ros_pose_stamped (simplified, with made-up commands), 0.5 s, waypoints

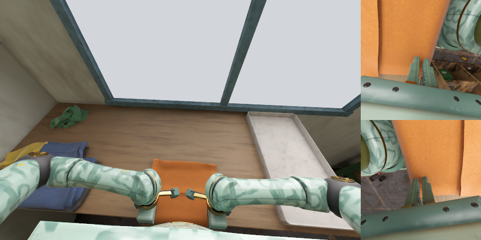R 179 -104 799, -21 0 -98, 98 -1 -21, 8. L 182 108 799, -21 0 -98, -98 1 21, 8. Base. Head 3 50. Camera 132 4 1402, 64 3 -77, 5 -100 0
right_pose: {position: {x: 0.1790, y: -0.1038, z: 0.7995}, orientation: {x: -0.708, y: -0.698, z: 0.073, w: 0.075}}
right_gripper: {position: 0.0077}
left_pose: {position: {x: 0.1822, y: 0.1084, z: 0.7990}, orientation: {x: 0.700, y: -0.707, z: -0.073, w: 0.074}}
left_gripper: {position: 0.0083}
base: {forward: 0.0000, left: 0.0000, turn_left: 0.000}
head: {pan: 0.051, tilt: 0.871}

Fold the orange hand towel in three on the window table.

right_pose: {position: {x: 0.1787, y: -0.1033, z: 0.7975}, orientation: {x: -0.708, y: -0.698, z: 0.073, w: 0.076}}
right_gripper: {position: 0.0088}
left_pose: {position: {x: 0.1815, y: 0.1084, z: 0.7977}, orientation: {x: 0.699, y: -0.707, z: -0.074, w: 0.074}}
left_gripper: {position: 0.0091}
base: {forward: 0.0002, left: 0.0000, turn_left: 0.000}
